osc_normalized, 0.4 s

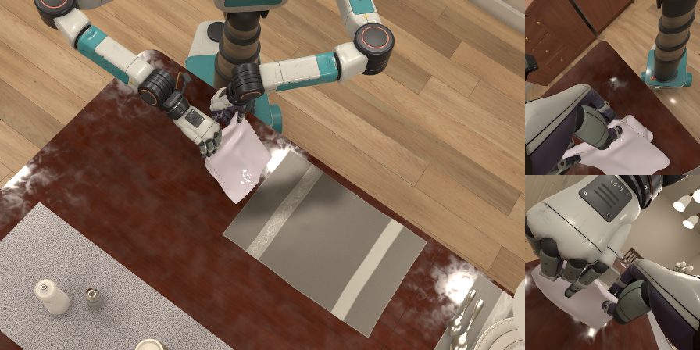R 501 -169 139, 26 27 -93, 63 68 37, 0, tips 15 36 122, 21 52 120, 4 50 124, -13 48 120, -28 50 106. L 418 -101 135, 26 27 -93, 63 68 38, 1, tips 14 -36 122, 21 -52 120, 4 -51 123, -13 -48 119, -28 -75 108. Camera 1191 -333 1557, -38 18 -91, 17 98 12

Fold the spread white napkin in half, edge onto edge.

[-0.159, -0.166, -0.144, 0.068, -0.060, -0.006, 1.00, 0.000, 0.000, 0.000, 0.000, 0.000, 0.000, 0.000, 0.000, 0.000, 0.000, 0.000, 0.000, 0.000, 0.000, 0.000, -0.153, -0.169, -0.148, 0.077, -0.064, 0.000, 1.00, 0.000, 0.000, 0.000, 0.000, 0.000, 0.000, 0.000, 0.000, 0.000, 0.000, 0.000, 0.000, 0.000, 0.000, 0.000]
